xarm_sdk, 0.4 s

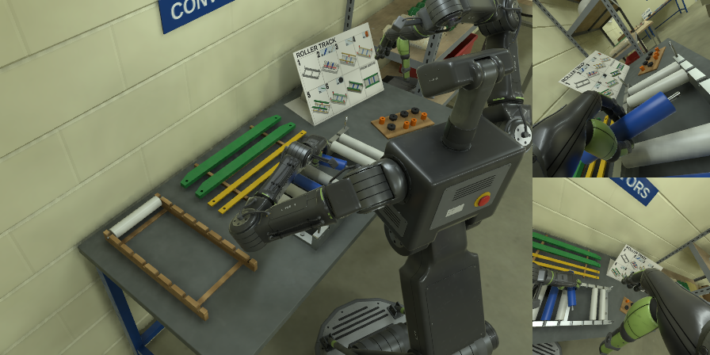R 296 -11 521, 0 0 -100, 100 0 0, 96, tips 15 -12 123, 21 106 124, 4 106 125, -13 107 122, -28 104 102. L 438 90 117, 22 -28 -93, -59 72 -36, 31, tips 15 -23 124, 24 -69 125, 6 -69 125, -10 -43 56, -22 -42 51. Base. Camera -532 752 1156, 65 -31 -70, -43 -90 0
right.set_servo_cartesian([296.0, -10.6, 521.5, -179.9, 0.0, 89.9])
right.set_gripper_position(850)
right.move_thumb(14.9, -11.9, 123.1)
right.move_index(21.1, 105.6, 124.2)
right.move_middle(3.9, 106.2, 125.3)
right.move_ring(-12.5, 106.7, 121.6)
right.move_little(-28.2, 104.3, 102.2)
left.set_servo_cartesian([437.9, 90.3, 116.5, -159.0, -0.2, -140.8])
left.set_gripper_position(274)
left.move_thumb(15.2, -23.0, 124.5)
left.move_index(23.7, -68.8, 125.3)
left.move_middle(6.3, -69.0, 125.3)
left.move_ring(-10.0, -42.9, 55.5)
left.move_little(-22.0, -41.6, 50.7)
base.move(0.0, 0.0, 0.0)

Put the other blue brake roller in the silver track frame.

right.set_servo_cartesian([295.7, -10.3, 521.7, -179.9, 0.0, 89.9])
left.set_servo_cartesian([435.7, 71.5, 117.6, -159.0, -0.2, -143.3])
left.set_gripper_position(142)
left.move_thumb(16.4, -43.9, 119.3)
left.move_index(22.6, -59.5, 123.2)
left.move_middle(5.9, -59.5, 122.3)
left.move_ring(-10.2, -43.2, 55.4)
left.move_little(-21.2, -40.7, 51.2)
base.move(0.0, -0.1, 0.0)
